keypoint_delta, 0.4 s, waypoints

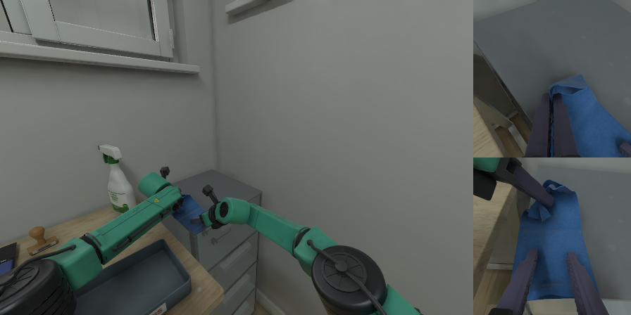R -138 430 543, -57 57 59, 72 0 69, 40. L -230 413 608, 1 72 70, 97 -19 18, 3. Camera 1325, 0 34 94, 100 0 0

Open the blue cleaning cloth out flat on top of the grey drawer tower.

R502501488507501512512501506 L497507503532494499501493509
